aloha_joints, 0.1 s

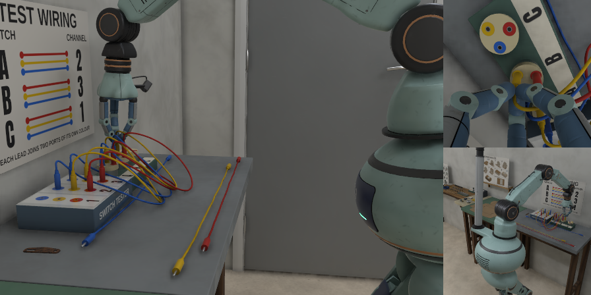R joints 11 45 72 3 52 -132, 608 -118 102, 7 0 -100, -49 87 -3, 0, tips 0 -11 148, 6 3 148, -5 2 148. Torso joints 278. Base. Camera 224 885 308, 13 -97 -22, -99 -14 0
[0.191, 0.792, 1.250, 0.048, 0.901, -2.304, 0.00, 0.000, -0.011, 0.148, 0.006, 0.003, 0.148, -0.005, 0.002, 0.148, 0.278, 0.000, 0.000, 0.000]

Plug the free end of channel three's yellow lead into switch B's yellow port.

[0.190, 0.801, 1.244, 0.048, 0.900, -2.303, 0.00, 0.000, -0.004, 0.144, -0.002, -0.002, 0.143, 0.004, -0.002, 0.143, 0.278, 0.000, 0.000, 0.000]
